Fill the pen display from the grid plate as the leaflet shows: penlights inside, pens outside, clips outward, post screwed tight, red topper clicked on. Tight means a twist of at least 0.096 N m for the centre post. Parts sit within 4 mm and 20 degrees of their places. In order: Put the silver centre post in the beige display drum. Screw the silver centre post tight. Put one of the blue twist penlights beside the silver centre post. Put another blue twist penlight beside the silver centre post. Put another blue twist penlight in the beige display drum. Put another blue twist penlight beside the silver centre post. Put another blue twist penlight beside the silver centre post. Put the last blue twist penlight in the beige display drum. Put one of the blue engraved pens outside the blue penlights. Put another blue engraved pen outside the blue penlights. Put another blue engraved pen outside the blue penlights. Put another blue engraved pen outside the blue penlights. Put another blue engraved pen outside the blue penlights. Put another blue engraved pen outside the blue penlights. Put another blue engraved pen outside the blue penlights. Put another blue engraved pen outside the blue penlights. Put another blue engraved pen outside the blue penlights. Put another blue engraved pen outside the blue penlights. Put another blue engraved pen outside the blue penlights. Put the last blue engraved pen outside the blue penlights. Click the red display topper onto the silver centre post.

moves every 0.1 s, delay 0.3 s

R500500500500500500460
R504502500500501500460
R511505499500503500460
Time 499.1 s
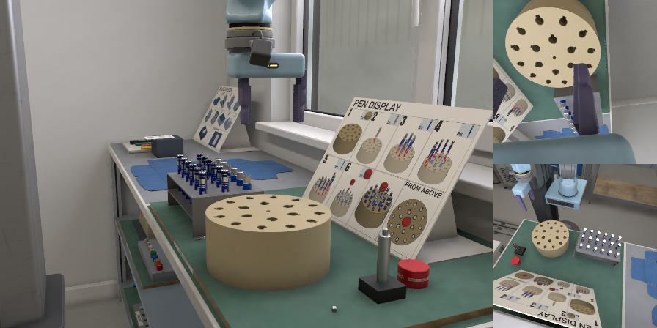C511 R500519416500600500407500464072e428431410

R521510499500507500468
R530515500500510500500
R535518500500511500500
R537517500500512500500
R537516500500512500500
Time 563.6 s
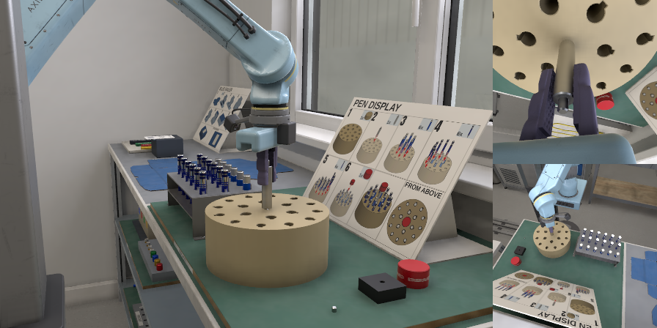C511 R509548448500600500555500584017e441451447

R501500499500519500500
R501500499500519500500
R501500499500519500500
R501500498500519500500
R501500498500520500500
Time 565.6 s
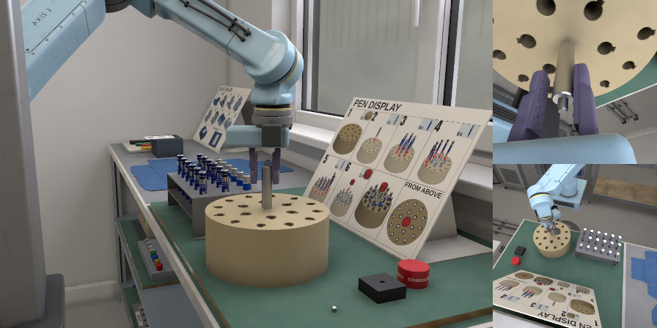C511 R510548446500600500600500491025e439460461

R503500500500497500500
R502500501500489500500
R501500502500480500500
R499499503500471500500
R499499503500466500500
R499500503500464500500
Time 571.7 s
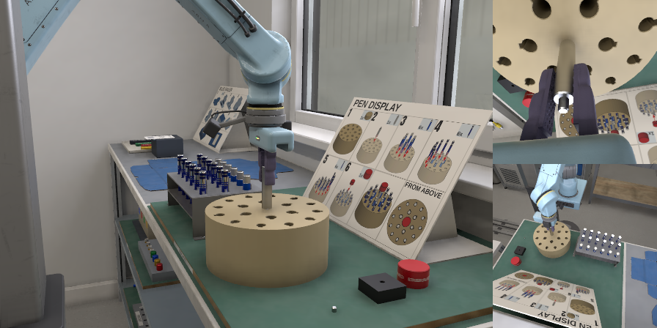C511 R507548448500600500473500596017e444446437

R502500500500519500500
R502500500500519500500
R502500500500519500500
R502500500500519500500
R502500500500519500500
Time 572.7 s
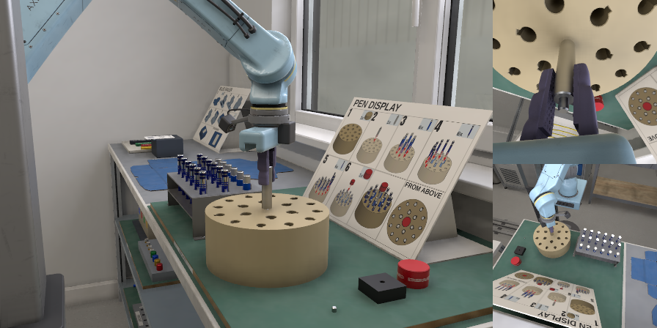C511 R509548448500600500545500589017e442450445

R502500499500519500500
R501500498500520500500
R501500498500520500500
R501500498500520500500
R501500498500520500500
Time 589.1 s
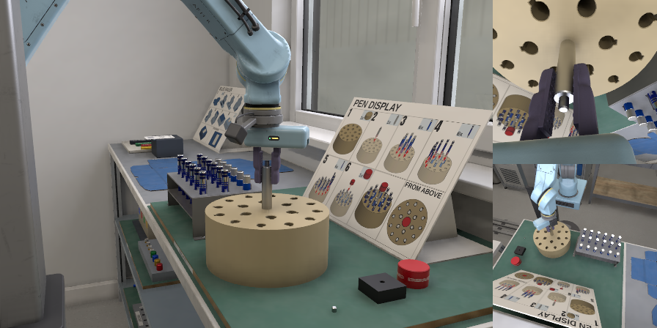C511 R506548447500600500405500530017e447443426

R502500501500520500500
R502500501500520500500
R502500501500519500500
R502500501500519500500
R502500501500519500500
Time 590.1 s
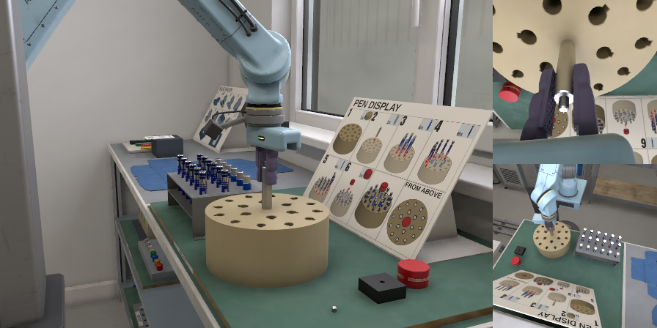C511 R507548448500600500450500587017e445445434

R503500500500519500500
R503500500500519500500
R503500500500519500500
R503500499500519500500
R503500499500520500500
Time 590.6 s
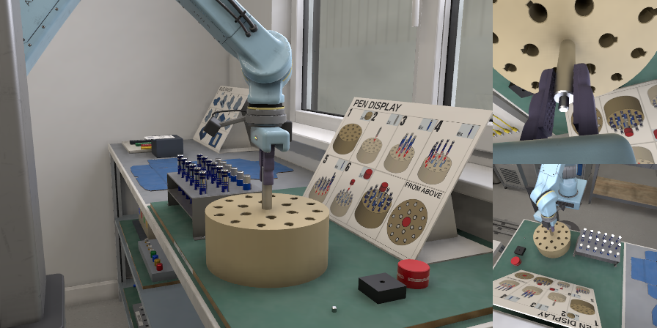C511 R507548448500600500485500599017e444447437

R503500499500520500500
R503500499500519500500
R503500499500519500500
R503500499500519500500
R502500498500519500500
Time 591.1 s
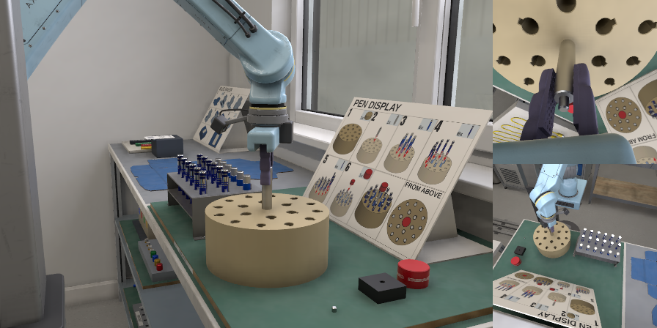C511 R508548448500600500522500597017e443448441

R502500498500519499500
R502500498500519500500
R502500498500519500500
R502500498500519500500
R502500498500520500500
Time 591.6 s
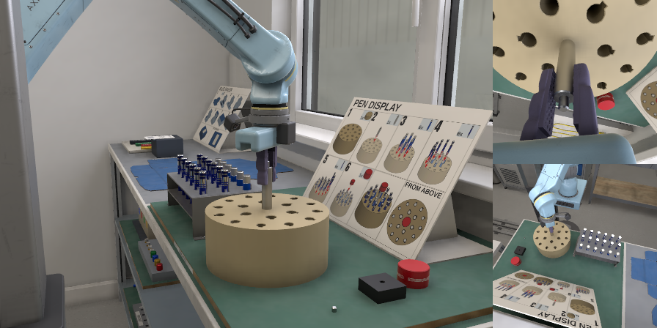C511 R509548448500600500556500583017e442450445

R502500498500520500500
R502500498500519500500
R501500497500519500500
R501500497500520500500
R501500497500520500500
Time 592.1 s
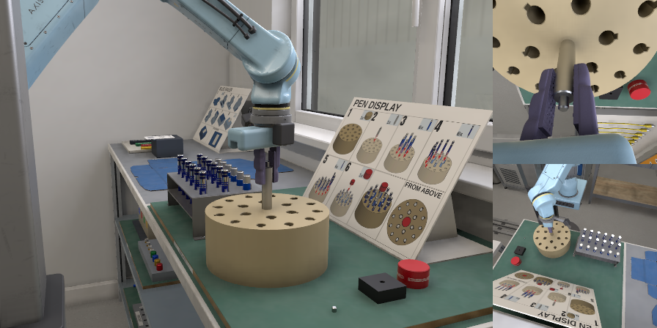C511 R509548447500600500582500557017e441453450

R501500497500519500500
R501500497500519500500
R501500497499520500500
R500500497499520500500
R500500497500519500500
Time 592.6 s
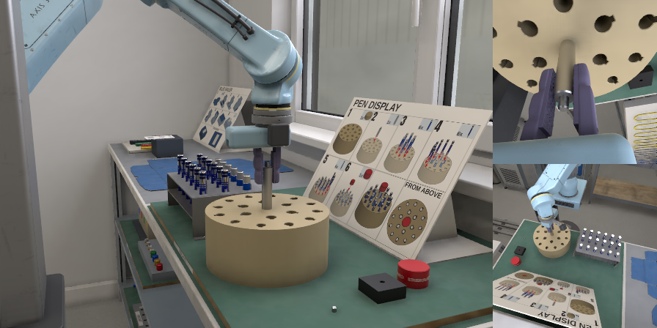C511 R510548447500600501597500523017e440455454

R500500498500513500500
R500500498
hold
hold
R500500499500500500508
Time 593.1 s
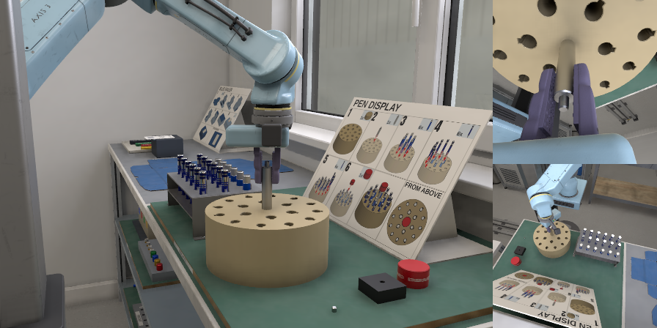C511 R510548446500600500599500490017e439458458

hold
R500500499
hold
hold
R502500500
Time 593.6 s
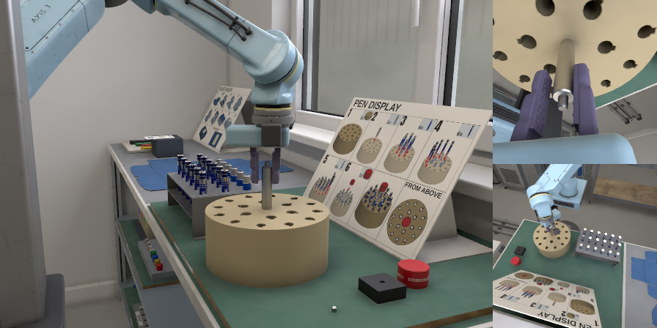C511 R510548446500600500599500489025e439458458

R503500500500497500500
R502500501500489500500
R500500502500480500500
R499500503500472500500
R500500503500465500500
R499500504500463500500
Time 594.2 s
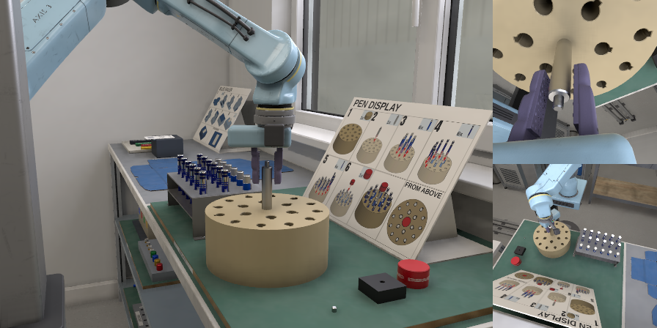C511 R511548446500600500600500496025e440458457

R498499504500463500500
R497499503500463500500
R497500502500463500500
R498500502500463500500
R497500502500463500500
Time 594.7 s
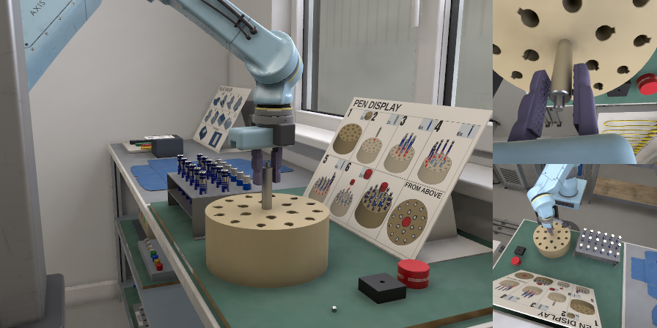C511 R510548448500600500583500556025e442453450

R496500502500463499500
R496500501500462499500
R496500500500463500500
R496500500500464500500
R496500500500463500500
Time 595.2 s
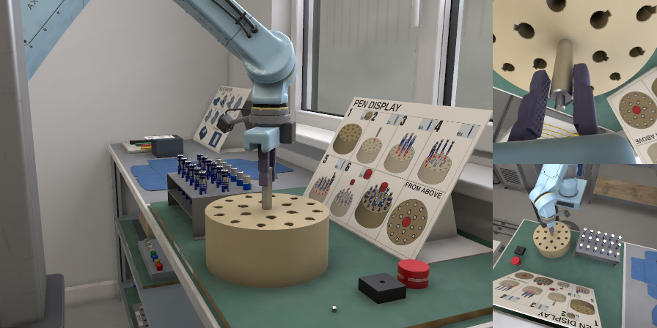C511 R509548449500600500526500597025e443448442

R496499499500463500500
R497500498499463500500
R497500498500464500500
R497500498500463500500
R497500496500463500500
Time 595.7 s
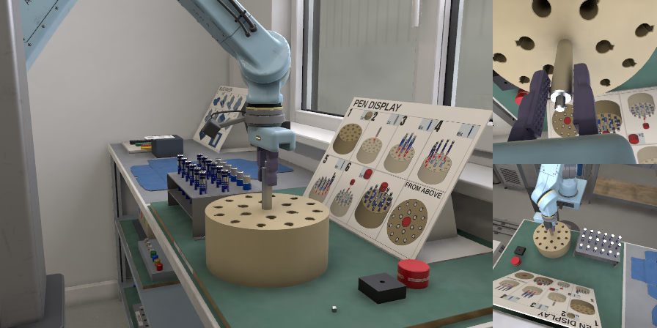C511 R506548449500600500456500590025e445445434

R498500497500463500500
R499500496500463500500
R499500496500462500500
R499500496500465500500
R500500497500473500500
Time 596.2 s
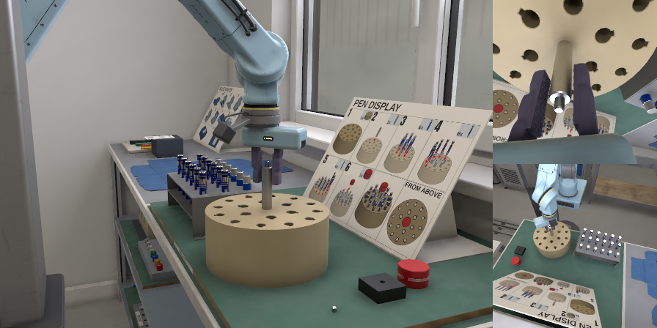C511 R505548447500600500412500547025e447443427

R501500498500482500500
R502500499500492500500
R502500500
hold
R501500500
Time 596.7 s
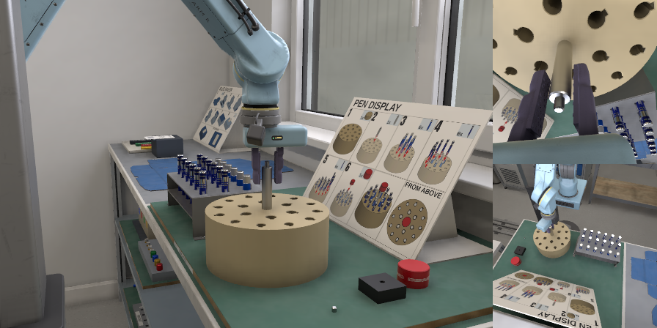C511 R505548445500600500401500486025e449443422

hold
hold
R500500500500500500490
hold
hold
hold
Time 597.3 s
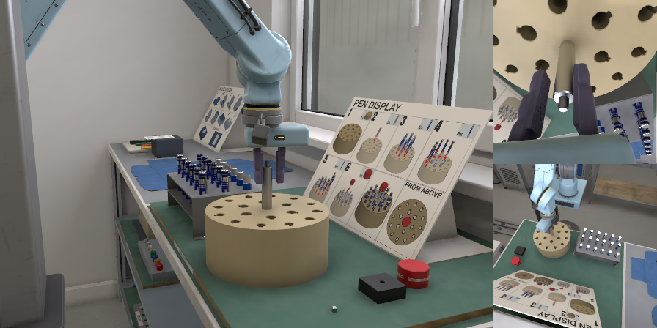C511 R506548445500600500401500484025e449443422

R500500500500501500500
R500500501500507500500
R500500501500514500497
R500500502500519500500
R500500502500520500500
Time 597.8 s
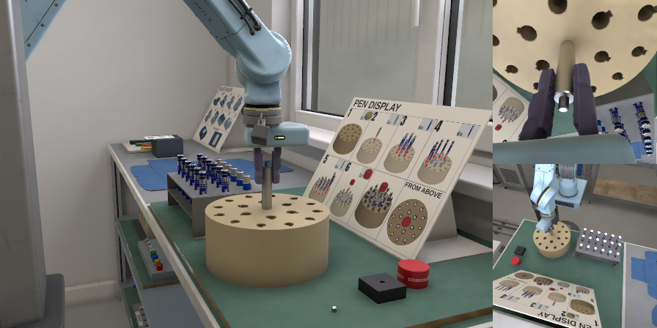C511 R506548445500600500401500485018e449443422

R500500502500520500500
R500500502500519500500
R501500502500519500500
R501500502500519500500
R501500502500519500500
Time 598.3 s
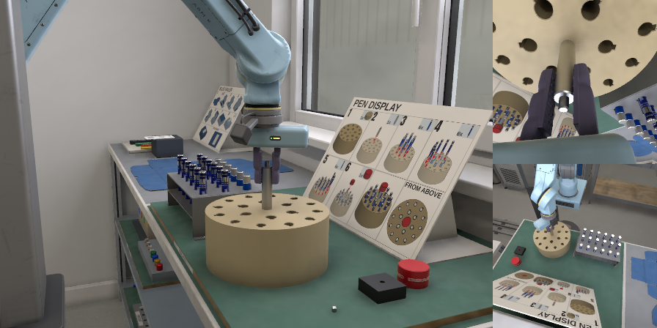C511 R506548446500600500402500521017e448443425

R501500502500520500500
R501500502500520500500
R502500501500519500500
R502500501500519500500
R502500501500519500500
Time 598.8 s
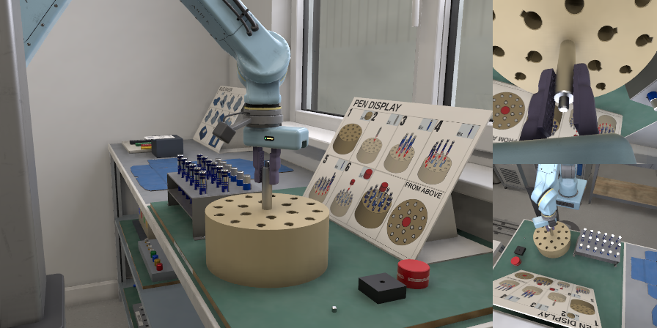C511 R506548447500600500416500555017e447444428

R502500501500519500500
R502500501500520499500
R502500501500519499500
R503500500500519500500
R503500500500520500500
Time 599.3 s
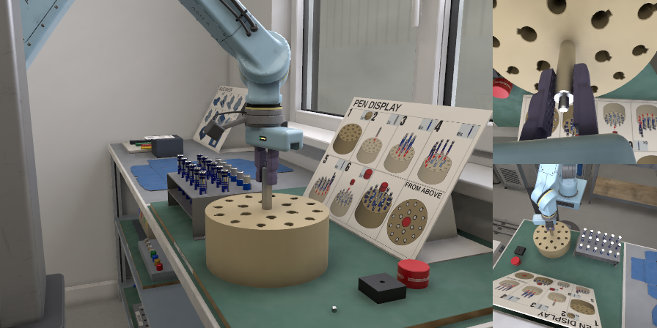C511 R506548448500600500442500581017e446445432

R503500500500519500500
R503500500500519500500
R503500500500519500500
R503500499500520500500
R503500499500520500500
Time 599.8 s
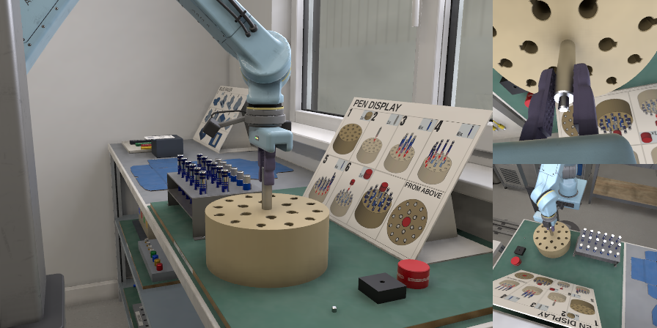C511 R507548448500600500471500596017e445446436

R503500499500519500500
R503500499500519500500
R503500499500519500500
R503500498500519500500
R503500498500519500500
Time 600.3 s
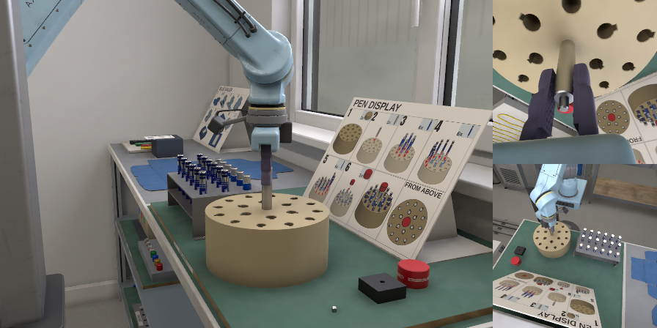C511 R508548448500600500512500599017e444447439

R503500498500520500500
R503500498500519500500
R502500498500519500500
R502500497500519500500
R502500497500519500500
